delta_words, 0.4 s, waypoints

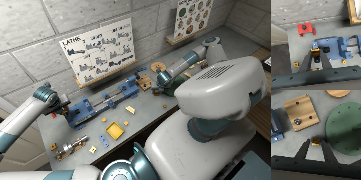R 177 889 610, -2 97 26, 100 0 7, 48. L -409 749 373, -15 96 22, 82 0 57, 31. Base. Camera 926, 1 82 58, 100 -1 0

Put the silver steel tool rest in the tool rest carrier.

R down 6 cw 1 L down 8 tipright 1 close 31
